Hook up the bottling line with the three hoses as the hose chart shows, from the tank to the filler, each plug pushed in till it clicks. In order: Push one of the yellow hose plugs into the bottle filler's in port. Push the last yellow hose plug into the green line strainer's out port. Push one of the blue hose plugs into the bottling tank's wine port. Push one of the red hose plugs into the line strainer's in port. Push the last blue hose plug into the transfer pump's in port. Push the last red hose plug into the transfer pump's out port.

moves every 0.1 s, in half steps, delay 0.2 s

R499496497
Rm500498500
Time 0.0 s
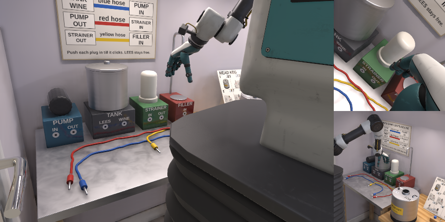C521 R514541452500600500432500573096t515488623i521606624m504606625r487607622l472604602e585434421

Ri498500500m500481499r500489501l500498501
Ri496500500m500456485r500458494l502476507
Ri495500500m502445462r502437467l506446496
Rm502460456r503450448l507439468
Ri498500500l505462455
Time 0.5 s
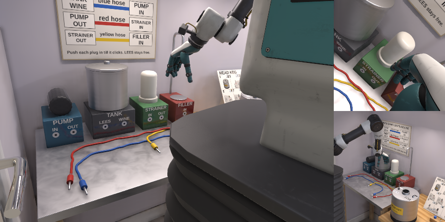C521 R514541452500600500432500574080t515488623i517606624m504561609r488562613l474576609e585434421

Rl501489465
Rm500499494l500500486
Rm500500495r500501495l501500495
Rl501501497
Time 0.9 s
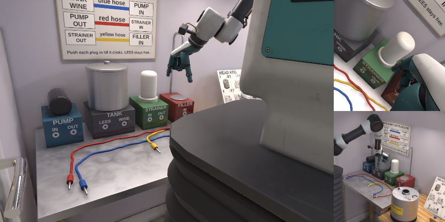C521 R514541452500600500432500574072t515488623i515605624m506543577r490540570l478538563e585434421

R503496499l500501497
R507496505502500501500r500500499l500501499
R510494510504502501500
R517492514
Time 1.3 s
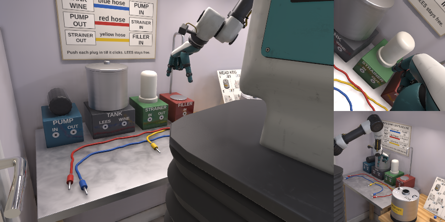C521 R515541452500600500432500573072t515488623i515605624m506544574r490541566l479539560e587435421

R522490517504504501500
R529492522506504502500
R534494525507504500500
R539494529507506500500
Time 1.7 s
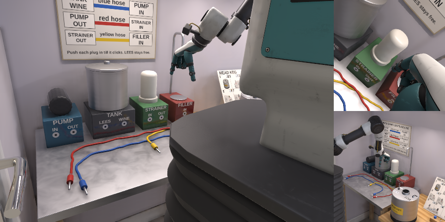C521 R519540456499600503434497575072t515488623i515605624m506544574r490541566l479539560e593437422

R543496529506506499500
R550498529506506499500
R555504526505506496500
R559508523505506496500
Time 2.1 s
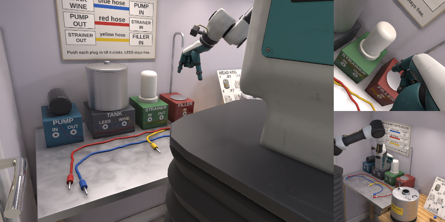C521 R529540464500600508437494577072t515488623i515606624m506544574r490541566l479539560e605443422

R563514518503506495500
R563520514502506494500
R563526507498504492500
R563532500496504492500
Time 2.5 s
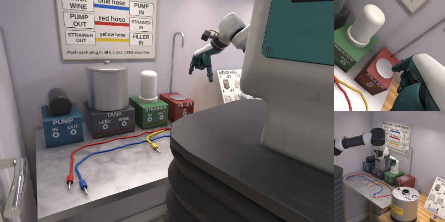C521 R542543467504600509440495580072t515488623i515606624m506544574r490541566l479539560e620454420

R559540492494502491500
R553544483491500492500
R549550475488496492500
R540552467487494494500
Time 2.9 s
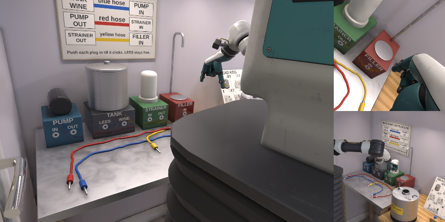C521 R554552465509600504441502580072t515488623i515606624m506544574r490541566l479539560e632470415

R533556459485490494500
R523556453483488496500
R514556447482486498500e522596457
R503554442482484498500e514594454
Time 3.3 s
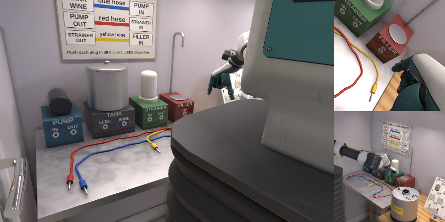C521 R560563457512599494435512575072t515488623i515606624m506544574r490541566l479539560e640489407

R496550439483480500500e506592456
R487546438483478503500
R480540438484478506500
R474536439484478509500
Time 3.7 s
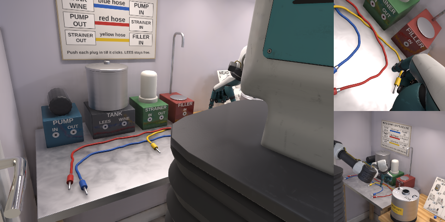C521 R560573445512598484426519564072t515488623i515606624m506544574r490541566l479539560e642508398

R470530441484478509500
R469524445487478508500
R468520447489478509500
R469516453490480510500
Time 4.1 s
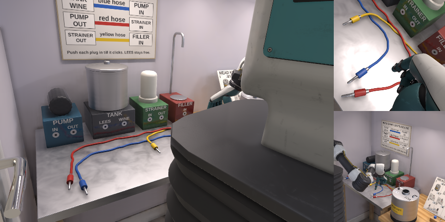C521 R554579433509597476416520550072t515488623i515606624m506544574r490541566l479539560e638523390

R469512457493482510500
R473508462494484508500
R475506469494486508500
R481504475495490507500
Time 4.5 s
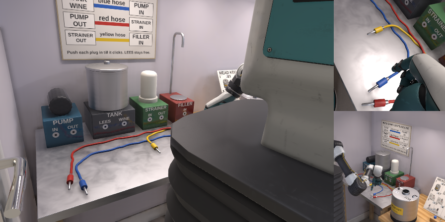C521 R548582425506596473409516538072t515488623i515606624m506544574r490541566l479539560e634532384

R485502483497494505500
R491500489498496503500
hold
hold
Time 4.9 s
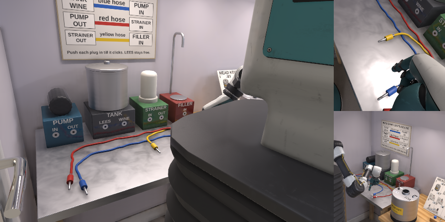C521 R546583421504596471407514534072t515488623i515606624m506544574r490541566l479539560e632535382

hold
hold
hold
R496496499
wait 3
R497498498 B499499503
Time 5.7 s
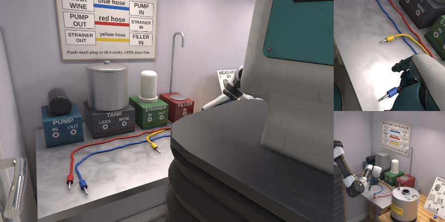C521 R546583422504596471407514534072t515488623i515606624m506544574r490541566l479539560e632535382

B497494511
B494487524
R502498501 B491480537
B489474548
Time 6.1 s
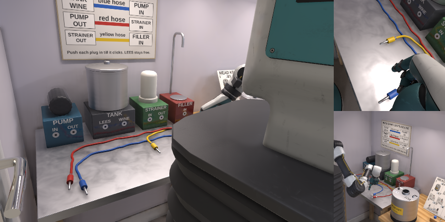C521 R544582422505596471406514530072t515488623i515606624m506544574r490541566l479539560e633535386

B487470557
B486467563
B485465567
B485465567
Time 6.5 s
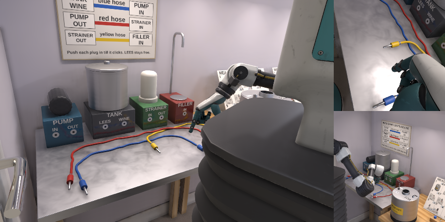C521 R541583425509596472402514514072t515488623i515606624m506544574r490541566l479539560e633535404

B486466564
B487469558
B488473550
B491480539
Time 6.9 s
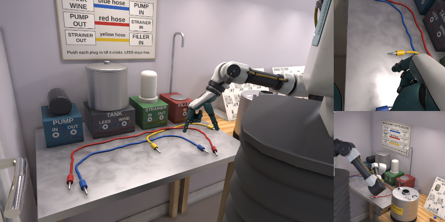C521 R535582427515596474401514495072t515488623i515606624m506544574r490541566l479539560e629535424

B494486527
B497493513
hold
hold
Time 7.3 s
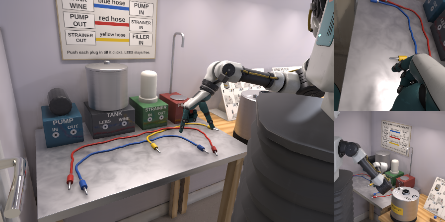C521 R532582427517596476402514487072t515488623i515606624m506544574r490541566l479539560e626536432

hold
hold
hold
hold
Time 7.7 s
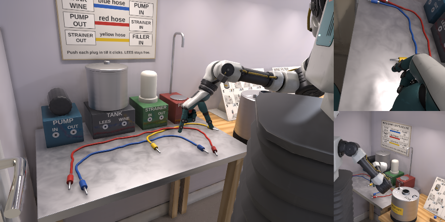C521 R532582427517596476402514487072t515488623i515606624m506544574r490541566l479539560e627535432

hold
hold
R502502508t500502501i500498501
R507508522500496500500t500512501i500489501
R515512542501486503500i500488501
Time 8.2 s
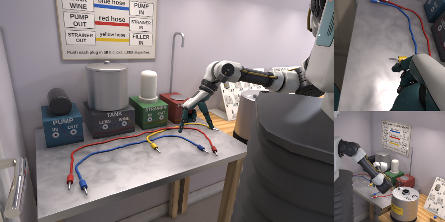C521 R532583428517596476402514487071t515488623i515605624m506544574r490541566l479539560e627534433

R521512558499476504500t500513501i500488498
R526510578499466504500i500488488
R532512592499462504500t500503498i500486483
R535514601500460507500t500506493i501489486
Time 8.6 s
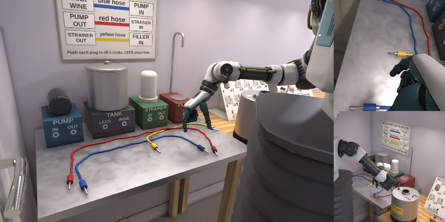C521 R536585437518596478404512476050t515502625i515590624m506544574r490541566l479539560e628522443

R537516605500462507500t500510485i501490493
R538516608498464506500t500510484i500497499
R538518608498464506500t501510488i501496500
R538520604498464506500t500503499i500498499
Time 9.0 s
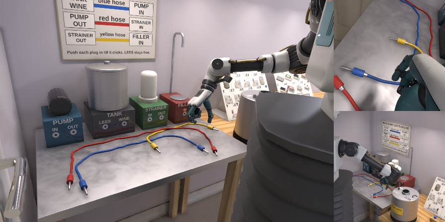C521 R544589460519597483414508449030t516514612i516573608m506544574r490541566l479539560e622517449

R537522595499464504500t500499500i500498500
R530522574499472502500t500503498i500497499l500500499
R523522555500482500500t501512495i502490497m501500498r500500497l500500498
R515520532t500499499i500501500m501500500r500499500l500500499
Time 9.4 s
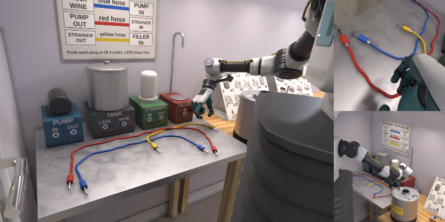C521 R551593478518597485426504433026t516517609i517572607m506544574r490541566l479539560e608525448

R507516514501496498500t500501500i499503501m500500501r500500501l500500501
Rl500500501
R501500498
hold
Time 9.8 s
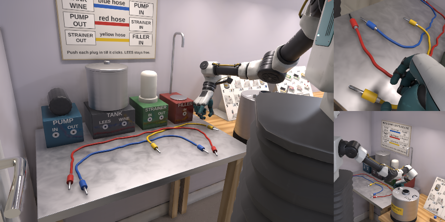C521 R554597484519597485430503428021t516521607i517570607m506543574r490540566l479539559e599527447

hold
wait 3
R503494495
hold
hold
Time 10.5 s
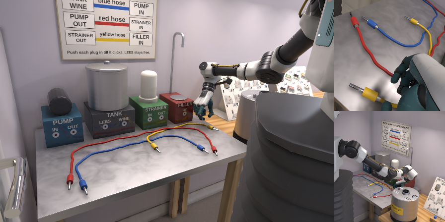C521 R554598484519597486430503428020t516522606i517571607m506543574r490540566l479539560e600527447

R499496497
hold
hold
R503504495
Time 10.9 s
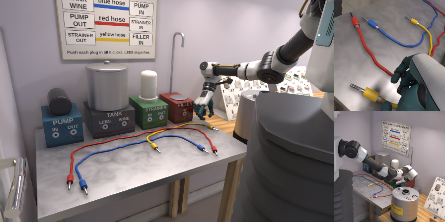C521 R554597484519597486430503428020t516522606i517571607m506543574r490540566l479539560e600527447

R507514493
R513526487
R517534485
R516532487
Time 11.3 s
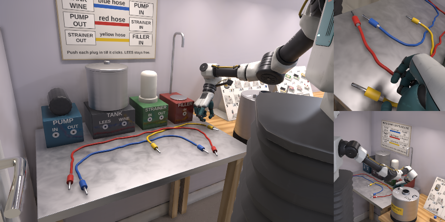C521 R556601483519597485430503428020t516522606i517571607m506543574r490540566l479539560e600528447

R514526490
R508516491
R506512495
R503504495
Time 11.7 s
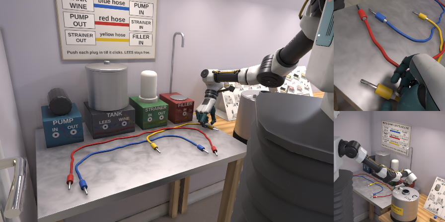C521 R558607482519597485430503428020t516522606i517571607m506543574r490540566l479539560e600530445

hold
hold
hold
R501498498
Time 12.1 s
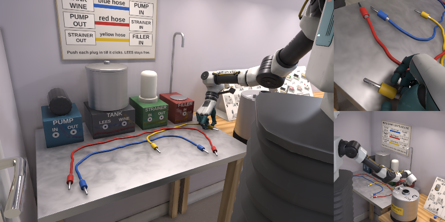C521 R558608481519597486430503428020t516522606i517571607m506543574r490540566l479539560e599530445

R501500498
R499504497
R498504496
R498504496
R501496496
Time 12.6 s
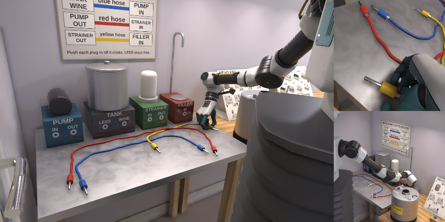C521 R558609482519597486430503428020t516522606i517571607m506543574r490540566l479539560e598530445

Ri500501501
hold
R499496497
hold
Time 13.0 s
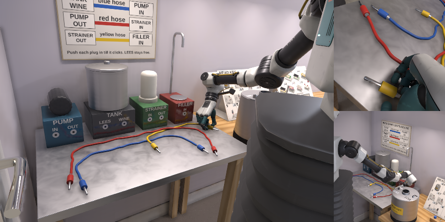C521 R558609482519597486430503428020t516522606i517571607m506543574r490540566l479539560e598530445

hold
R499494497i499501500
hold
hold
hold
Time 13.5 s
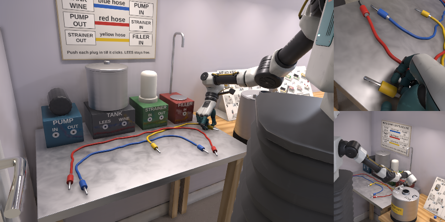C521 R558609482519597486430503428020t516522606i517572608m506543574r490540566l479539560e598530445

R501494496t501505500i501495500
R502494494
Ri501495500
Ri500495500
Ri500495500
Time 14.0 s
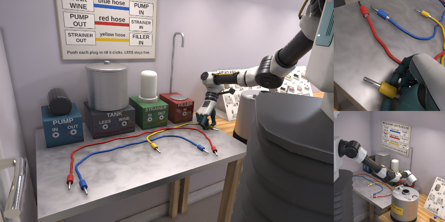C521 R558608481519597486430503428013t517527606i518567608m506543574r490540566l479539560e599530445

Rt500501500i500495500
Rt500503500i500495500
R501494496t500504500i500495500
Rt501504500i501495500
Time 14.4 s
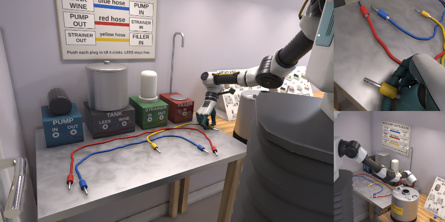C521 R558608482519597486430503428009t517529606i518562608m506543574r490540566l479539560e599530445

Rt500500499i500499499
Rt501507496i502492495m500500498r500500498l500500499
Rt502515492i503486490m500500497r500500497l501500497
Rt503520490i504482488m500500497
